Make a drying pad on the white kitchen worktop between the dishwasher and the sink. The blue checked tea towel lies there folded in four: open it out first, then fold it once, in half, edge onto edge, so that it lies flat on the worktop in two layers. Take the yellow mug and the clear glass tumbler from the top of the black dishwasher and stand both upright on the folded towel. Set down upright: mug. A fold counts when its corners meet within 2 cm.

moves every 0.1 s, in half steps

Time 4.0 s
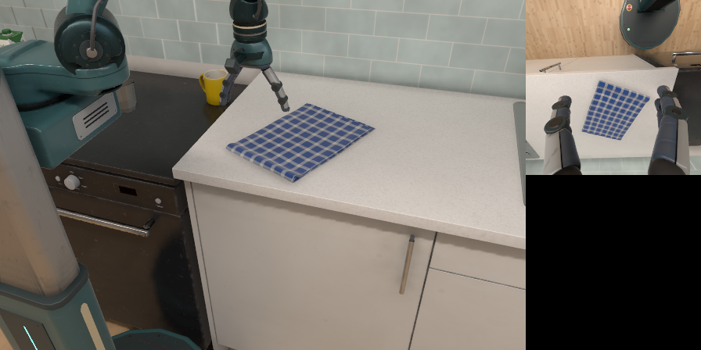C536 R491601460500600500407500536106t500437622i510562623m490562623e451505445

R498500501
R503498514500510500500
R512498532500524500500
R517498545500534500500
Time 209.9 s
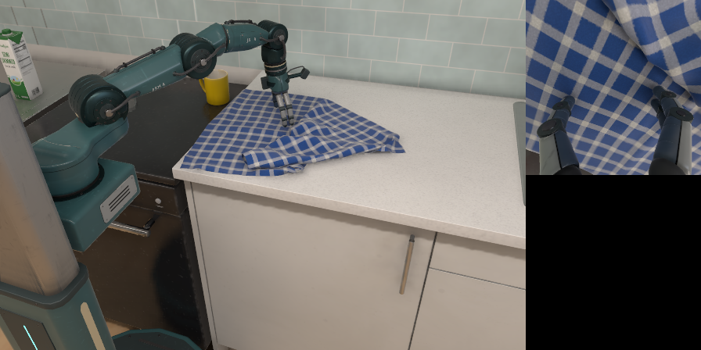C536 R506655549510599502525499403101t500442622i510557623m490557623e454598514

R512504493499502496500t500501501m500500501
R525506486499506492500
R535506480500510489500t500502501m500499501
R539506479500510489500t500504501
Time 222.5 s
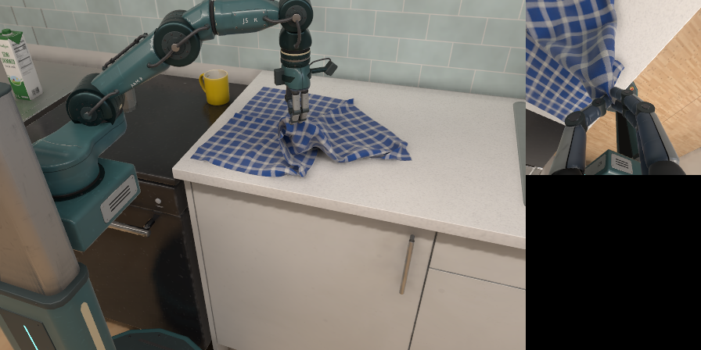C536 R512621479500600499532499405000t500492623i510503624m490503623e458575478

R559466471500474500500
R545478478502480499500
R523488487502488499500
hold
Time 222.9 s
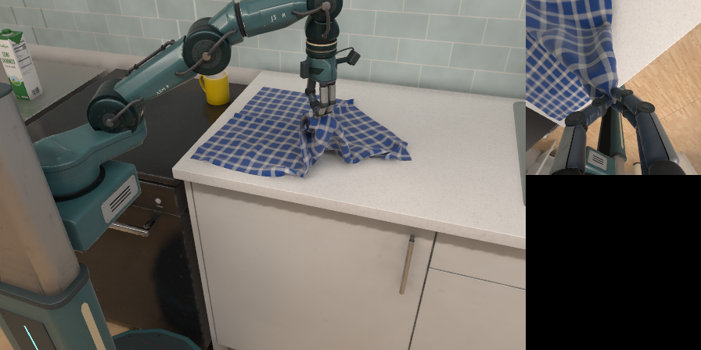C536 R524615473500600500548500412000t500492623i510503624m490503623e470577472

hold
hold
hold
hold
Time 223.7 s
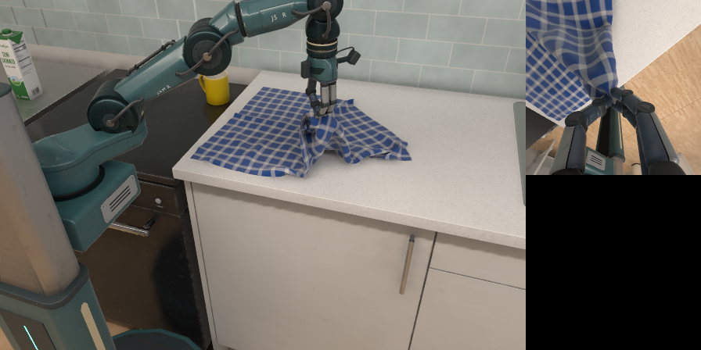C536 R525615473500600499550499414000t500492623i510503624m490503623e471578471

R551510459503482490500
R556510457502480482500
R557514454500480478500e520524469
R556516455500480477500e516526470
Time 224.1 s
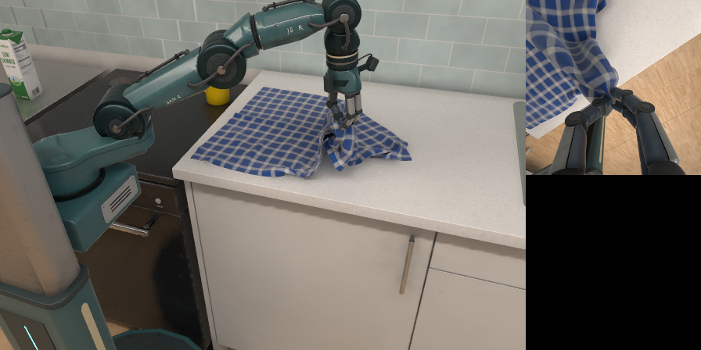C536 R538618464511599501561494421000t500492623i510502624m490503623e477582464

R557520454497480475500e517526472
R557524454495480476500
R554526458494482479500
R549526460495484481500
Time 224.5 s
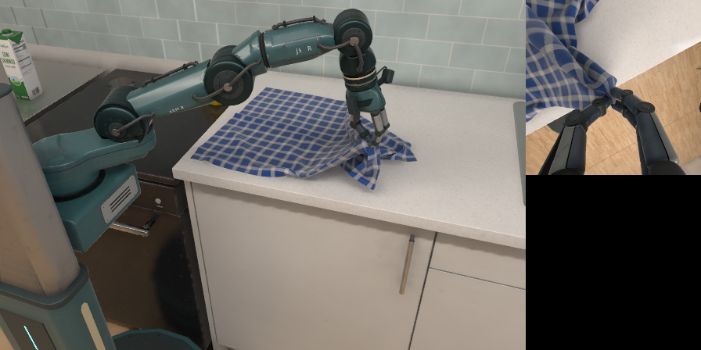C536 R549623455525597501569483430000t500492623i510502624m490503623e481587458

R539522468496488484500
R527516477497490486500
R514506486
hold
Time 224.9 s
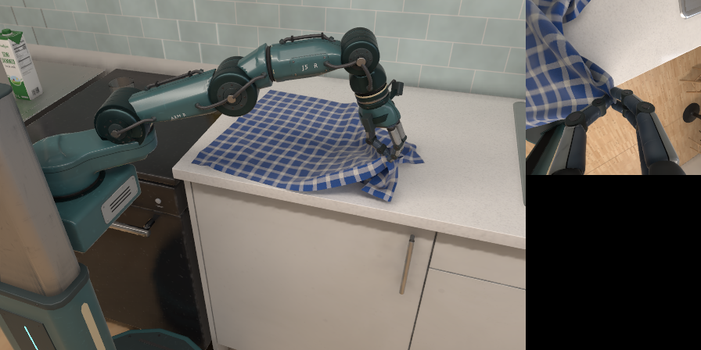C536 R557627449535594501573474437000t500493623i510502624m490503623e482590455

hold
hold
hold
hold
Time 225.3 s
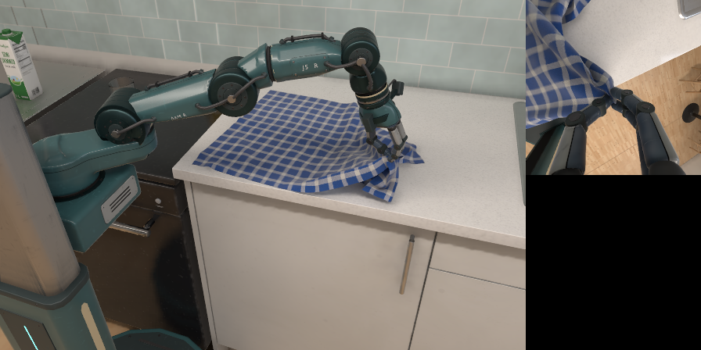C536 R557627449535594500573473437000t500493623i510502624m490503623e483590455

R494498502
hold
hold
hold
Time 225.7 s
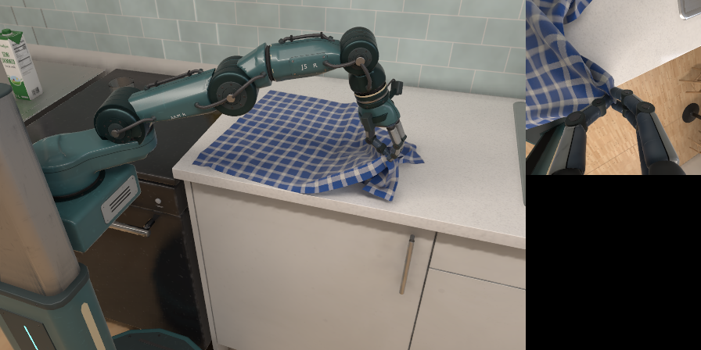C536 R557627450535594501573473437000t500493623i510502624m490503623e482590455

hold
hold
hold
hold
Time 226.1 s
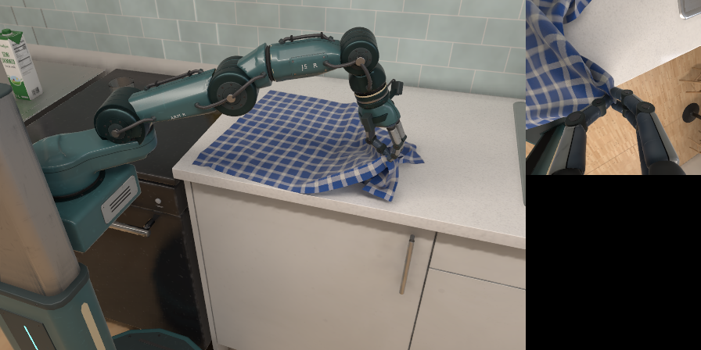C536 R557627450535594500573473437000t500493623i510502624m490503623e482590455

hold
hold
R482500515500500506500
R467502532501500515500
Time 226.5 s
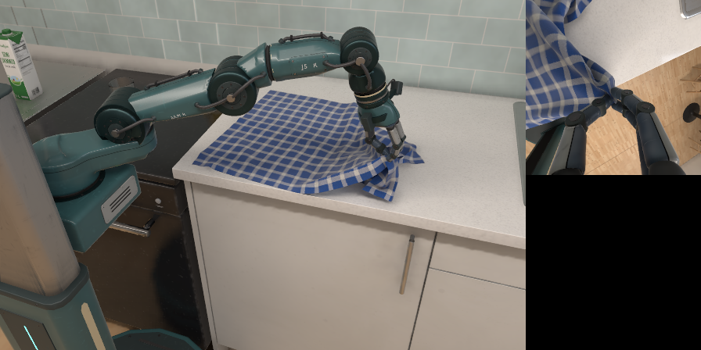C536 R556627451533594501573475437000t500493623i510502624m490503623e482590456

R455508545502500521500
R451514547500500523500e496498527
R448518543499498526500e497502527
R447522540499500526500e499502526
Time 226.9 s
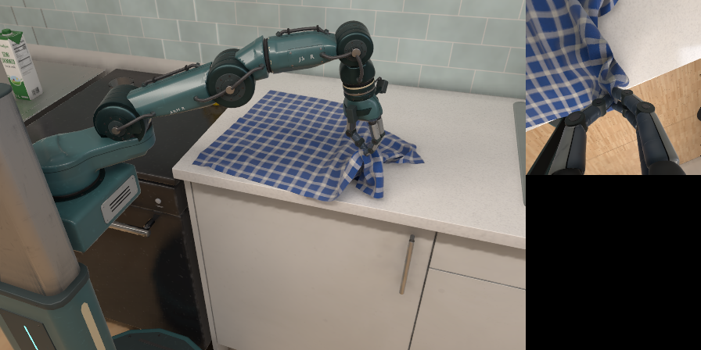C536 R546630460517598501577487437000t500493623i510502624m490503623e481589462

R447524535500500523500
R449526530499500520500
R456524525499500515500
R464518518500500511500
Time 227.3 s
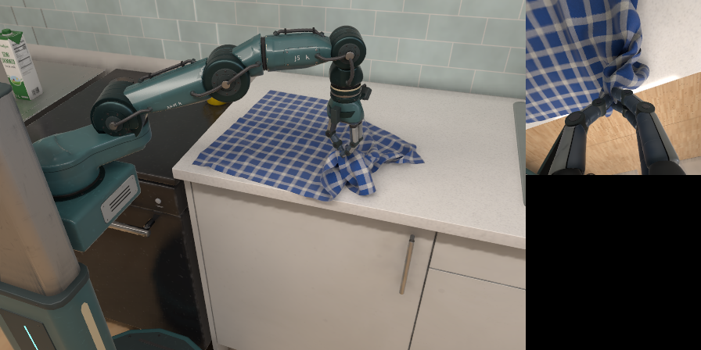C536 R536636467503600500578498437000t500493623i510502624m490503623e478589468

R478508510
hold
hold
hold
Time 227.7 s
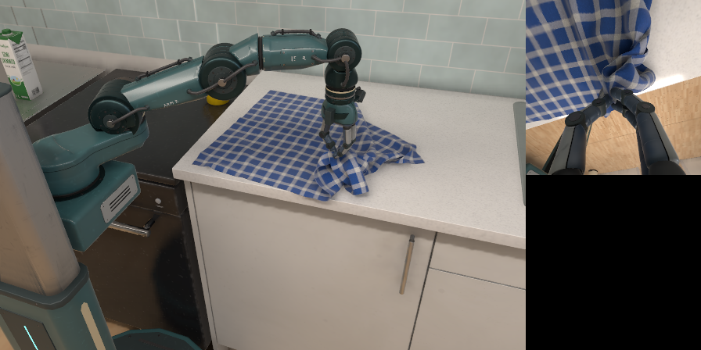C536 R534637468500600500578500437000t500493623i510502624m490503623e476589469

R497498499
R494498500
R479492506500498500500
R461484511498496501500
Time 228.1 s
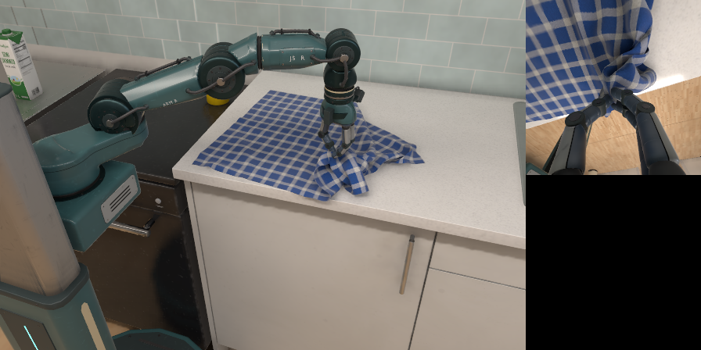C536 R532637469500600501578500438000t500493623i510502624m490503623e475588470

R448486516498494501500
R444492515500494500500e449486524
R444498515500494500500e447490523
R446502514e446492521
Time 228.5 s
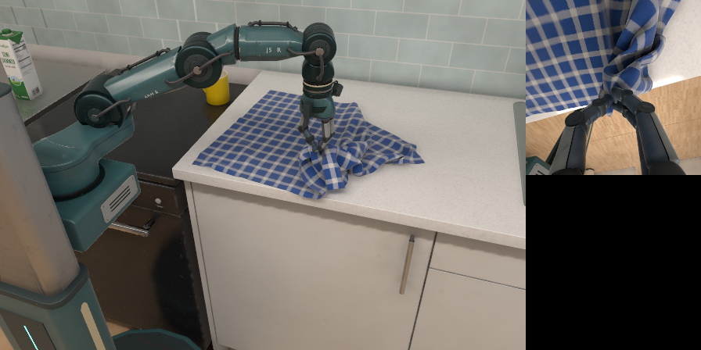C536 R521635472501600500581499441000t500493623i510502624m490503623e464585475

R452504510499496503500e454492515
R462506508e466494511
R480504503500498500500e481492505
R492502501e494496502
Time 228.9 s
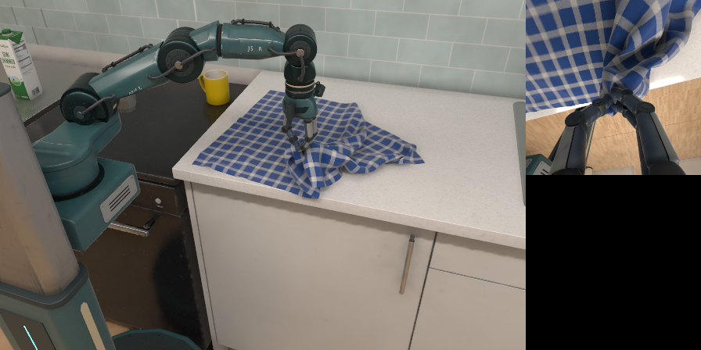C536 R514636475500600500582500443000t500493623i510502624m490503623e456583477

hold
hold
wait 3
R499498496
hold
